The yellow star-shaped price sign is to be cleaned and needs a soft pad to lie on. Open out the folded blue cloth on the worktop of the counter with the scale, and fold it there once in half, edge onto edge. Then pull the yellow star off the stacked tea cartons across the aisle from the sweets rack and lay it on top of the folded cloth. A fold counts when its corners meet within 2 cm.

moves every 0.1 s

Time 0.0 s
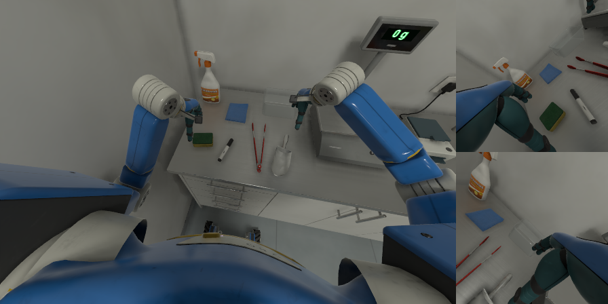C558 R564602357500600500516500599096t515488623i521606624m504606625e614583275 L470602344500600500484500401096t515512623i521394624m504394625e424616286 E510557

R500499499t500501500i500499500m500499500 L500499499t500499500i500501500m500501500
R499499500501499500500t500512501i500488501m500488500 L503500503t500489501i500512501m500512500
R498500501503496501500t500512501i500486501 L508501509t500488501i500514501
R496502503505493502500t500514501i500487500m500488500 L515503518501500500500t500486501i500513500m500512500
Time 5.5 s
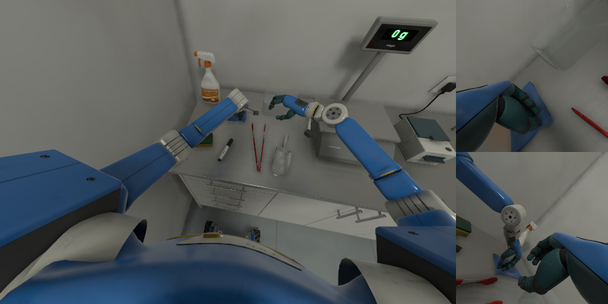C558 R550616376459582541442442557036t515521624i521572625m504572625e612594267 L517648402501600504483504402006t515464624i521443625m504444625e457597313 E510557

Li500505500m500505500
Lt500499500i500506500m500505500
Li500506499m500506499
Li500507498m500506499
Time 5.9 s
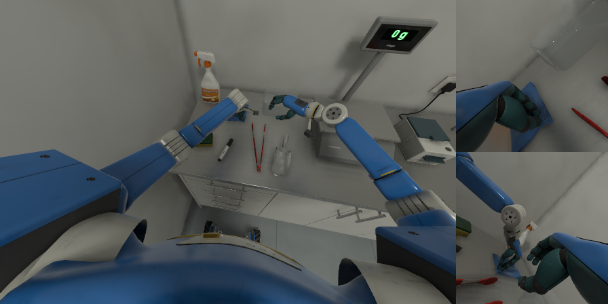C558 R550616376459582541442442557036t515521624i521572625m504572625e612594267 L517648402501600504483504402000t514464625i521448626m504449626e457597313 E510557

Lt501492498i500504498m500502498
L498503499t502486496i499506497m500503498
Lt502480493i498509496m500504497
hold
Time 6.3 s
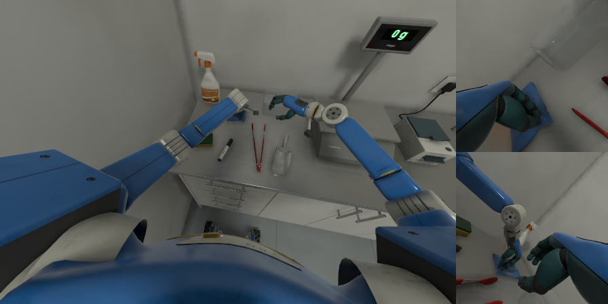C558 R550616376459582540442442557036t515521624i521572625m504572625e612594267 L517648402501600504483504402000t514459624i521452624m504450625e457597313 E510557

hold
hold
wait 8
L497494500
L496484501
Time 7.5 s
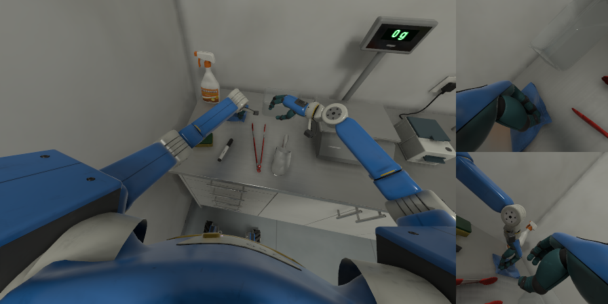C558 R550616375459582540442442557036t515521624i521572625m504572625e612594266 L516648402501600504483504402000t513459624i520451625m503450625e456597313 E510557

L496475503
L495470502
L495468502
L496469502
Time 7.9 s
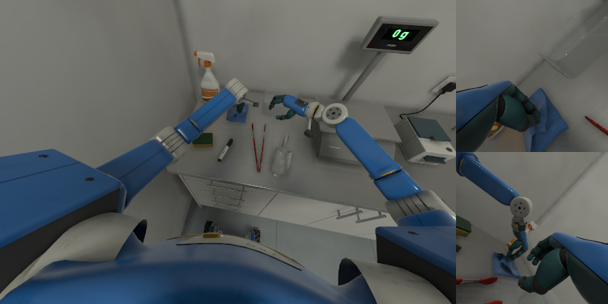C558 R550616375459582540442442557036t515521624i521572625m504572625e612594266 L515637403501600504483504402000t513459624i520451625m503450625e454594314 E510557

L496470502
L495470502
L496473502
L497478501
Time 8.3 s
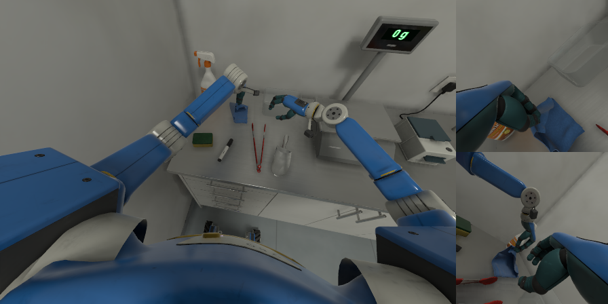C558 R550616375459582540442442557036t515521624i521572625m504572625e612594266 L514625405501600504483504402000t513459624i520451625m503450625e453591317 E510557

L497486500
L498494500
hold
hold
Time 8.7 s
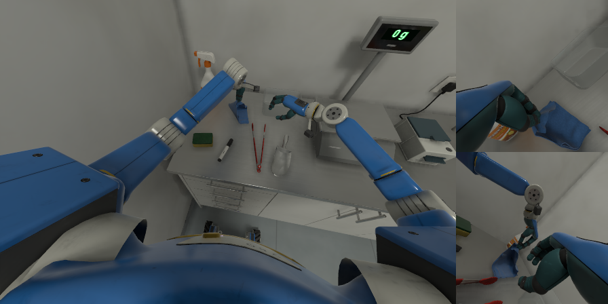C558 R550616375459582540442442557036t515521624i521572625m504572625e612594266 L513622405501600504483504401000t513459624i520451625m503450625e453590318 E510557

hold
hold
L498490498
L497481497
L496473496
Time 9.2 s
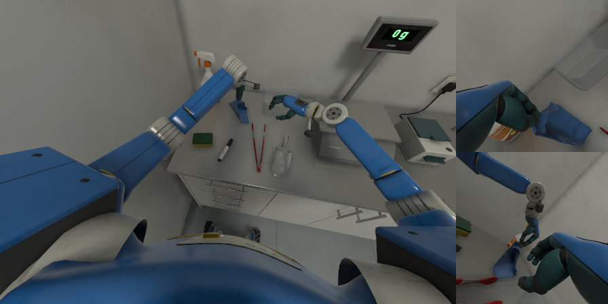C558 R550616375459582540442442557036t515521624i521572625m504572625e612594266 L513618405501600504483504401000t513459624i520451625m503450625e452589318 E510557

L496470495e495489507
L496468495
L495467495
L495467493
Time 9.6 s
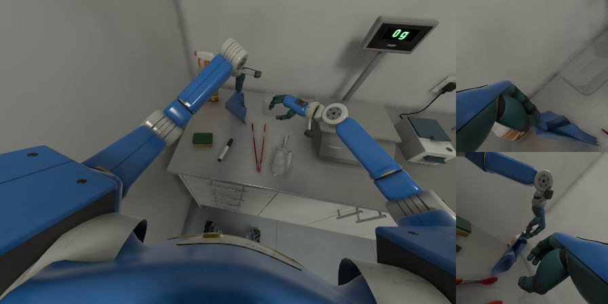C558 R550616375459582540442442557036t515521624i521572625m504572625e612594266 L512606403501600504483504402000t513459624i520451625m503450625e450585321 E510557

L495468493
L494468491
L494469489
L494469488
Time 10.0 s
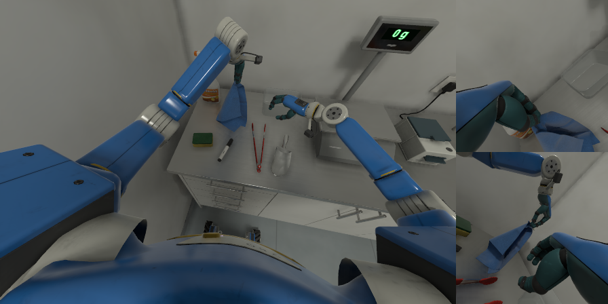C558 R550616375459582540442442557036t515521624i521572625m504572625e612594266 L510593399501600504483504402000t513459624i520451625m503450625e448581323 E510557

L493470486i500509496
L493472484
L493472483
L493472483
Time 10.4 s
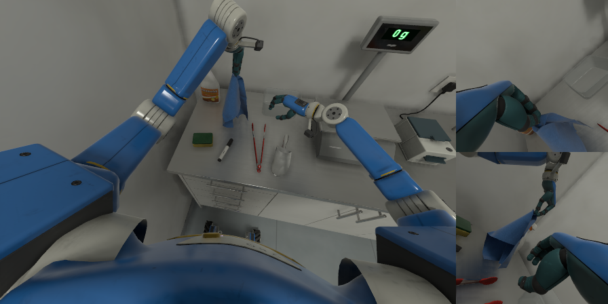C558 R550616375459582540442442557036t515521624i521572625m504572625e612594266 L507581393501600504483504402000t513459624i520452625m503450625e447578324 E510557

L493472484
L494476486
L495482489
L497490493
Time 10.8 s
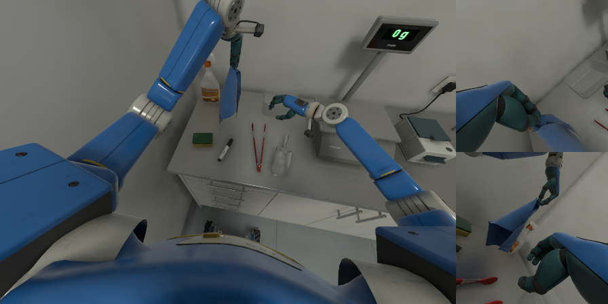C558 R550616375459582540442442557036t515521624i521572625m504572625e612594266 L505571388501600504483504402000t513459624i520452625m503450625e446575325 E510557

L498495497
hold
hold
L499499499
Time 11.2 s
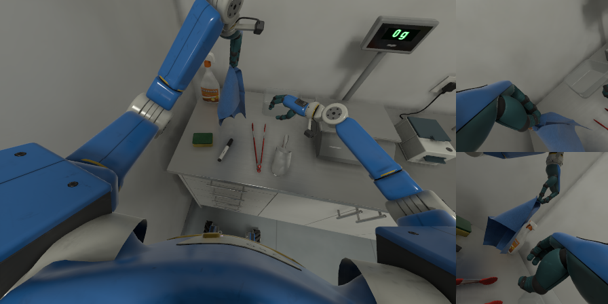C558 R550616375459582540442442557036t515521624i521572625m504572625e612594266 L505570387501600504483504401000t513459624i520452625m503450625e446575325 E510557

hold
hold
hold
hold
